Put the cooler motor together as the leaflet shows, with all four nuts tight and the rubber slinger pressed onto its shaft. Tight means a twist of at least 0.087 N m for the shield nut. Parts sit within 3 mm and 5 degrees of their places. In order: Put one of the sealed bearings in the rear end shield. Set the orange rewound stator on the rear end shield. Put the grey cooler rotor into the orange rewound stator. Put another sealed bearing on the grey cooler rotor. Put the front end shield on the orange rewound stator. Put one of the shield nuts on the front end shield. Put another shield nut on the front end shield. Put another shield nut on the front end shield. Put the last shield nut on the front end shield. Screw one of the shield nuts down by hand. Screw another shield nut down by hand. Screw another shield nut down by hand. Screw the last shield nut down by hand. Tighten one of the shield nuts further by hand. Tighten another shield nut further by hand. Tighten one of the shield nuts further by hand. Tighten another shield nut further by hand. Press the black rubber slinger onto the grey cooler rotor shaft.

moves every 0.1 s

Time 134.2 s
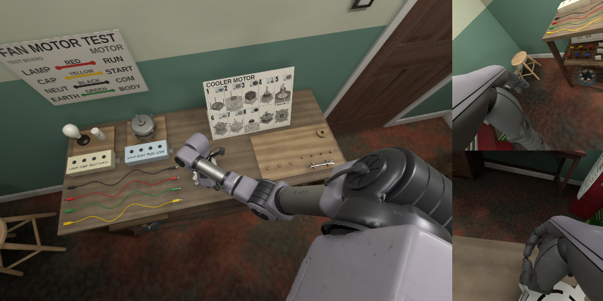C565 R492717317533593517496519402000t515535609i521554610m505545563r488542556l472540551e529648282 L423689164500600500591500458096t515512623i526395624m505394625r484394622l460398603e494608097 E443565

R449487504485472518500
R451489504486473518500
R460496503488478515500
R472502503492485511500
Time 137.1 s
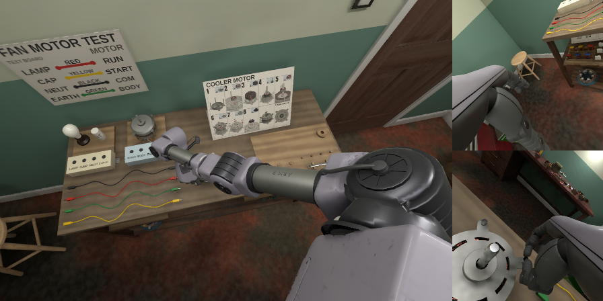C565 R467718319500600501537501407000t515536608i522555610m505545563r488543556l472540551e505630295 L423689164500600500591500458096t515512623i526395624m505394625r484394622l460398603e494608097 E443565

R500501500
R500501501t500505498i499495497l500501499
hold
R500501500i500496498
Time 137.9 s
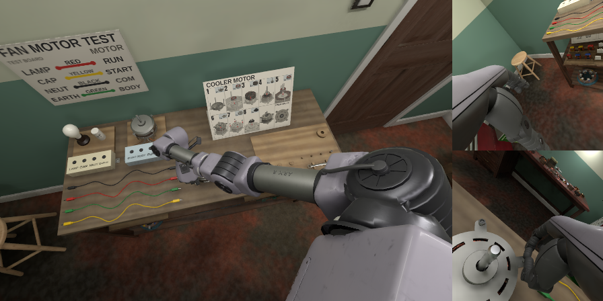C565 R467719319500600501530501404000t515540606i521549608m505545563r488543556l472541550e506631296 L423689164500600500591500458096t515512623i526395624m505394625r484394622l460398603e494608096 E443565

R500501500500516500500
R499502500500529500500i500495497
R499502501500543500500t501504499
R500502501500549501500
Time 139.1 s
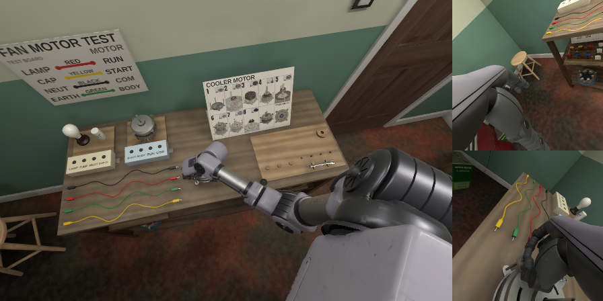C565 R466719321501600499400501503000t516540606i521549608m505545563r488543556l472541550e548653271 L423689164500600500591500458096t515512623i526395624m505394625r484394622l460398603e494608096 E443565

R502502500501547500500
R501501500501530500500
hold
hold
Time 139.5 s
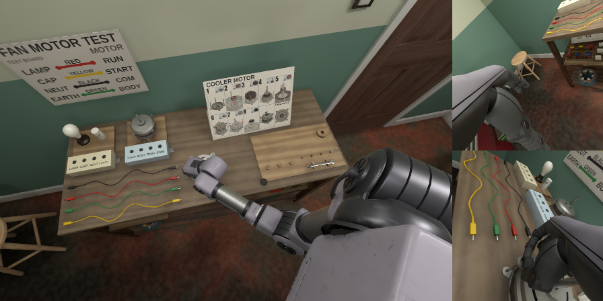C565 R467719322500600499412501547000t516540606i521549608m505545563r488543556l472541550e547653260 L423689164500600500591500458096t515512623i526395624m505394625r484394622l460398603e494608097 E443565

R500501500501500500500
R500501499t501504499
hold
hold
Rt501501500i500500499m500500503r500499502l500499502
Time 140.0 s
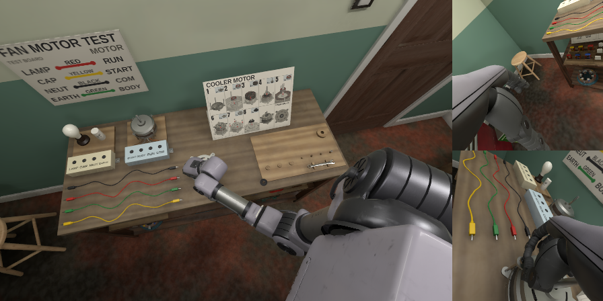C565 R467719322500600500412500547000t516540606i521549608m505545563r488543556l472541550e547653259 L423689164500600500591500458096t515512623i526395624m505394625r484394622l460398603e494608096 E443565

Rt500495501i501507500m500499506r500497506l500499504
Rt500491502i501512501m500497509r500499507l501497506
Rt500491502i501511501m500499508r500498507l500499505
Rt500491502m500500506r500499505l500499505
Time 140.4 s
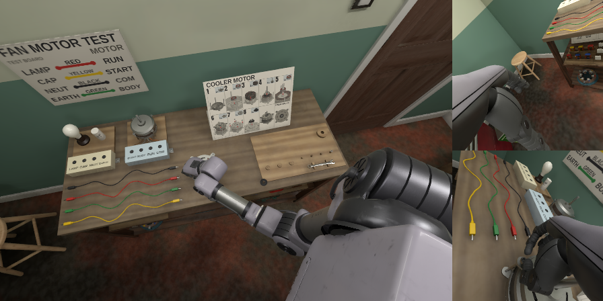C565 R466719322500600500412500547001t516535607i522560609m505542571r489541563l473538556e547653259 L423689164500600500591500458096t515512623i526395624m505394625r484394622l460398603e494608096 E443565

Rt499493502
Rt499494502l500499502
Rt499495502
R500496500t500501500
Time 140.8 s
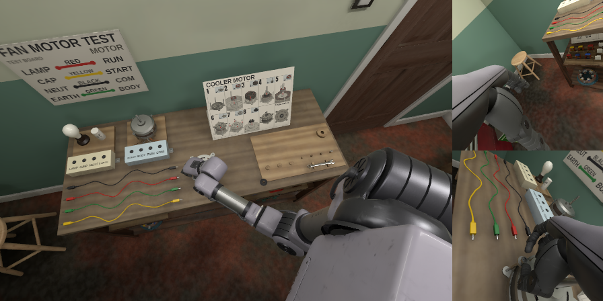C565 R467719321500600500412500547010t515528609i522562609m505543574r489540566l473538559e547653259 L423689164500600500591500458096t515512623i526395624m505394625r484394622l460398603e494608097 E443565

R500492501
R500488501
R500485500
R500483500t500501500
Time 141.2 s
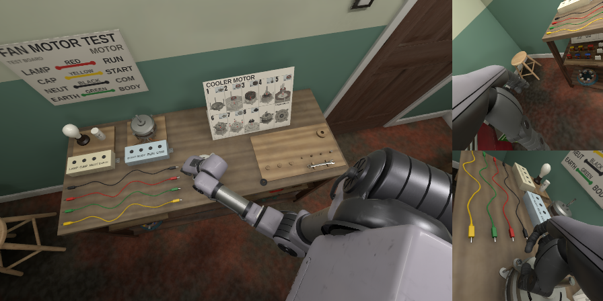C565 R467714322500600500412500547008t515530609i522562609m505543574r489540566l473537559e548653258 L423689164500600500591500458096t515512623i526395624m505394625r484394622l460398603e494608096 E443565

R500485500
R500491500
R500497500
hold
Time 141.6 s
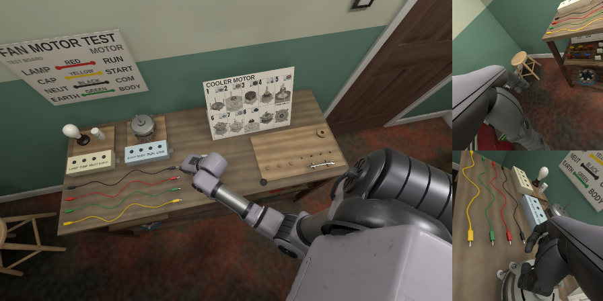C565 R467710322500600500412500547007t515530609i522562609m505543574r489540566l473537559e548653258 L423689164500600500591500458096t515512623i526395624m505394625r484394622l460398603e494608096 E443565

hold
R519490505500515500500t500499500i500502501
R539482509500529500500
R551486510500532500500
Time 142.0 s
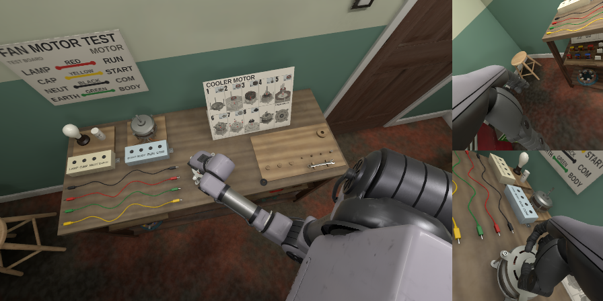C565 R477706324500600499427500568009t515529609i522564610m505543574r489540566l473537559e553653254 L423689164500600500591500458096t515512623i526395624m505394625r484394622l460398603e494608096 E443565

R553494512500528500500
R556499513500526499500
R556502512500525499500
R555503511501523499500
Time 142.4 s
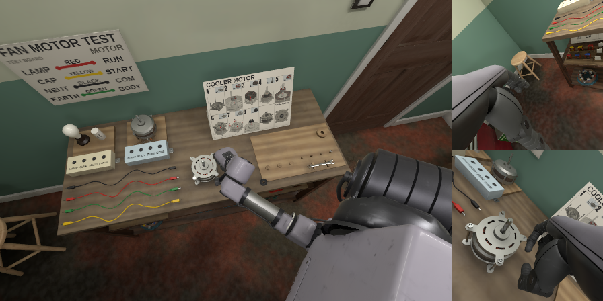C565 R500705329500600499457501590009t515529609i522564610m505543574r489540566l473537559e569652252 L423689164500600500591500458096t515512623i526395624m505394625r484394622l460398603e494608096 E443565

R555504512501522499500
R556506513500522500500
R554506513500522500500
R554506512500521499500
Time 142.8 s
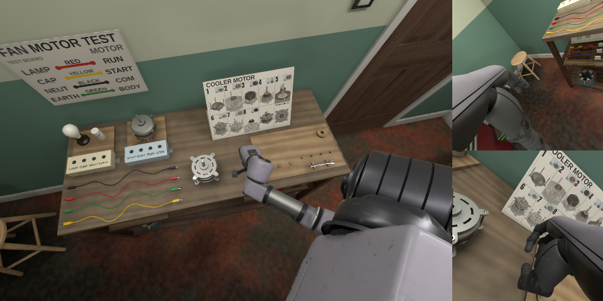C565 R524707334499600499488501599009t515529609i522564610m505543574r489540566l473537559e587648257 L423689164500600500591500458096t515512623i526395624m505394625r484394622l460398603e494608096 E443565

R553506512500521499500
R555507512500521499500
R554507512500521499500
R554509511500521500500
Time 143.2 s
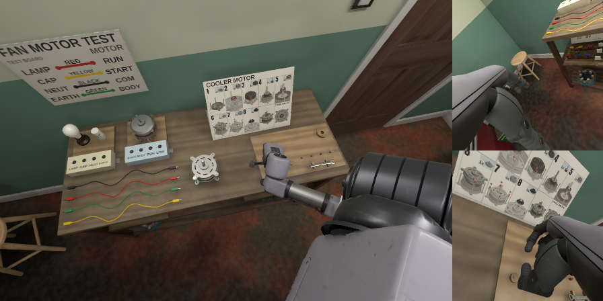C565 R545710338500600499515501599009t515529609i522564610m505543574r489540566l473537559e603640265 L423689164500600500591500458096t515512623i526395624m505394625r484394622l460398603e494608096 E443565

R552510512501520500500
R554510512500521499500
R554508512500520499500
R555508512500521499500
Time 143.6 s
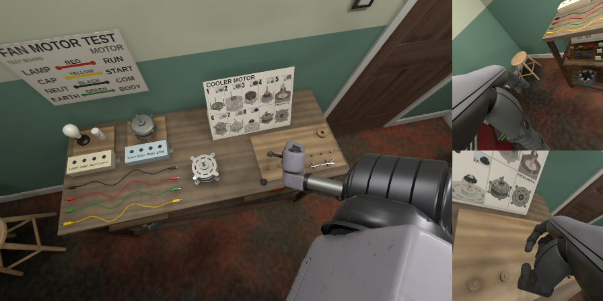C565 R571715344500600500547501588009t515529609i522564610m505543574r489540566l473537559e615631274 L423689164500600500591500458096t515512623i526395624m505394625r484394622l460398603e494608096 E443565

R554508511500521500500
R553509511500521500500
R554510512500521499500
R553509512500522499500
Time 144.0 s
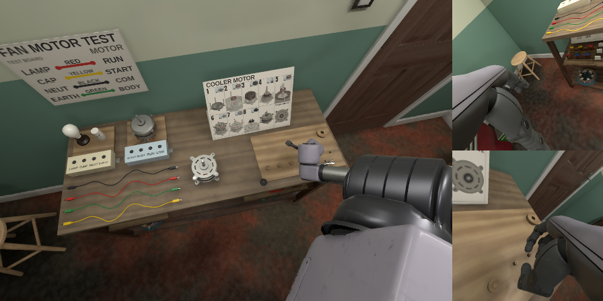C565 R594719349499600500573501569009t515529609i522564610m505543574r489540566l473537559e621622284 L423689164500600500591500458096t515512623i526395624m505394625r484394622l460398603e494608096 E443565

R553509511500522500500
R553509511500522500500
R553510511500523499500
R553510512500526499500
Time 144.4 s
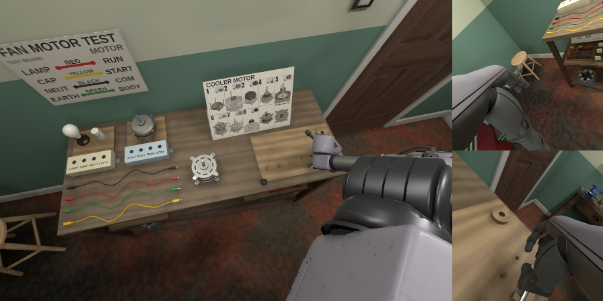C565 R616723354499600500592501540009t515529609i522564610m505543574r489540566l473537559e623617292 L423689164500600500591500458096t515512623i526395624m505394625r484394622l460398603e494608096 E443565

R552510512500527499500
R542507511500526499500
R527505506500523500500
R513503503499514500500
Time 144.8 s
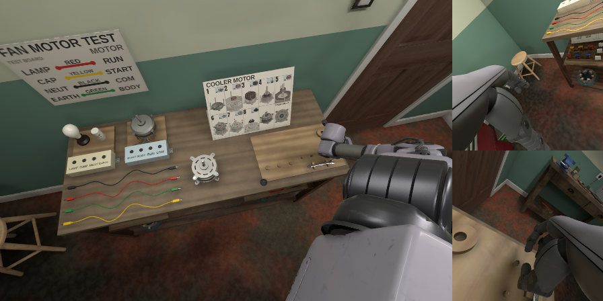C565 R632726357499600501600501505009t515529609i522564610m505543574r489540566l473537559e619619298 L423689164500600500591500458096t515512623i526395624m505394625r484394622l460398603e494608096 E443565

hold
R500500500500500499500
hold
R499500499
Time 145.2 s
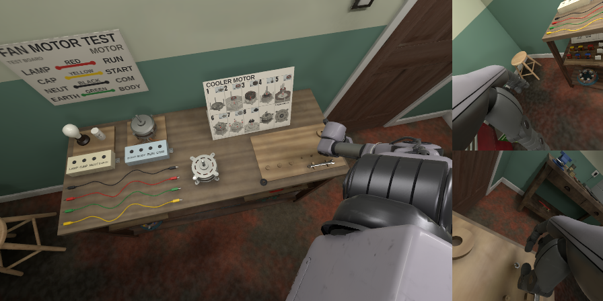C565 R633726357500600500600500504009t515529609i522564610m505543574r489540566l473537559e618619299 L423689164500600500591500458096t515512623i526395624m505394625r484394622l460398603e494608097 E443565

hold
R500501500
R499508501
R497514501500499500500
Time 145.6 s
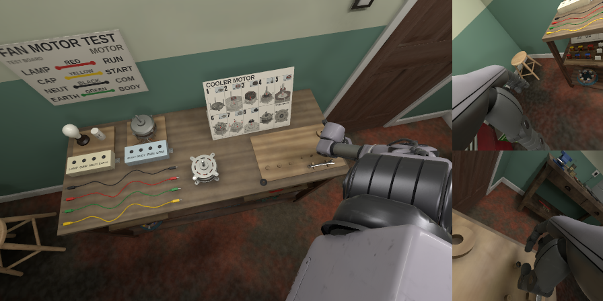C565 R632728358499600500600501504009t515529609i522564610m505543574r489540566l473537559e616621298 L423689164500600500591500458096t515512623i526395624m505394625r484394622l460398603e494608096 E443565

R496514500
R498510500
R500508501
R501507500
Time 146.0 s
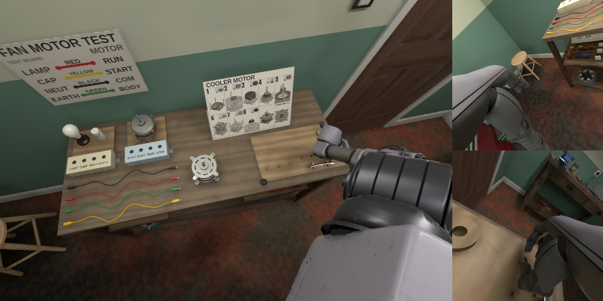C565 R632733358499600500600501505009t515529609i522564610m505543574r489540566l473537559e612626297 L423689164500600500591500458096t515512623i526395624m505394625r484394622l460398603e494608097 E443565

R500506500
hold
R500501500
hold
Rt500504500i500496500
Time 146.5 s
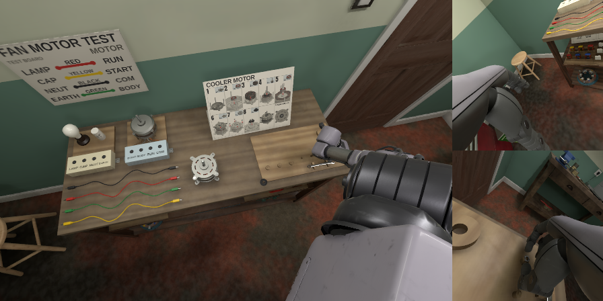C565 R632734358500600500600500505009t515529609i522564610m505543574r489540566l473537559e610628297 L423689164500600500591500458096t515512623i526395624m505394625r484394622l460398603e494608097 E443565

Rt500506500i499494500
hold
Ri499494500
Ri499494500
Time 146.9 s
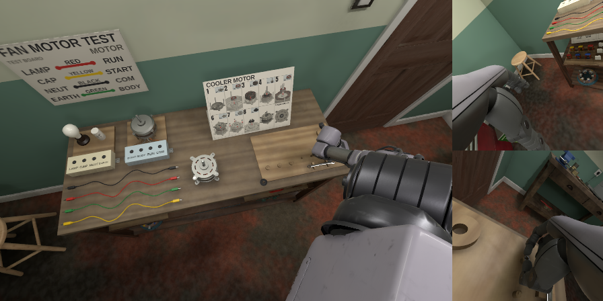C565 R632734358500600500600500505000t515535609i522556610m505543574r489540566l473537559e610628297 L423689164500600500591500458096t515512623i526395624m505394625r484394622l460398603e494608097 E443565

Rt500502500i499494500
Rt500500499i500499499
Rt501501498i500497497m500500499
Rt501503497i500496496m500500497r500500498l500500498
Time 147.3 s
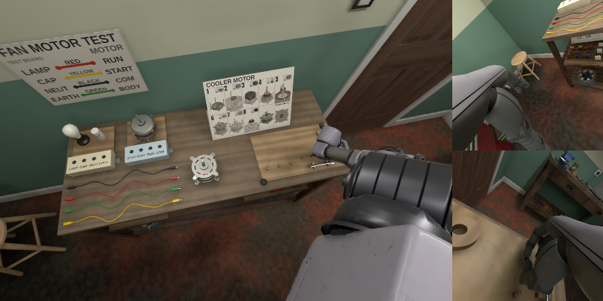C565 R632734358500600500600500505000t516535608i522555610m505543574r489540566l473537559e610628297 L423689164500600500591500458096t515512623i526395624m505394625r484394622l460398603e494608097 E443565

Ri500495497r500500497
Rt500504499i499494498m500500497l500500497
Rt500505498i499494497m500500497r500500497
Rt501506498i500493497m500500497r500500497l500500498
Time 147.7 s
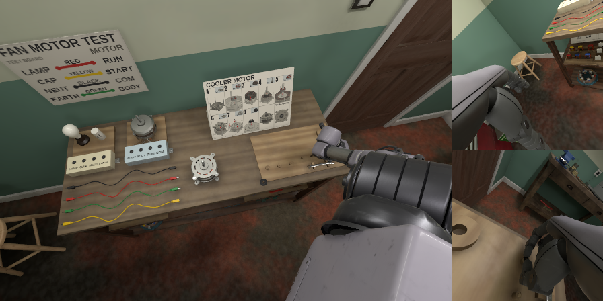C565 R632734358500600500600500505000t515535608i521554610m505543570r489540563l473537556e610628297 L423689164500600500591500458096t515512623i526395624m505394625r484394622l460398603e494608096 E443565

Rm500500497l500500498
Ri499493496m500500497r500500497l500500498
Rm500500497l500501498
hold
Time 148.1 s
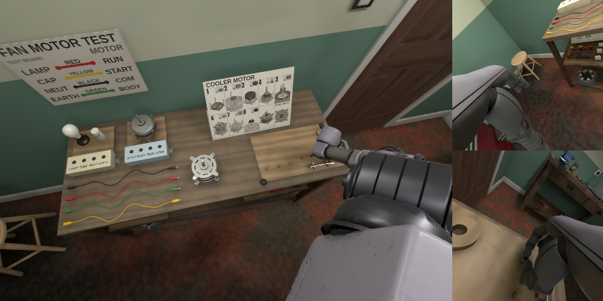C565 R632734358500600500600500505000t515535608i521554610m505543566r489540559l473538554e610628297 L423689164500600500591500458096t515512623i526395624m505394625r484394622l460398603e494608097 E443565

R499499500m500500497r500501498l500501498
R499495500
R500492500
R500490500m500501499r500501499l500501499
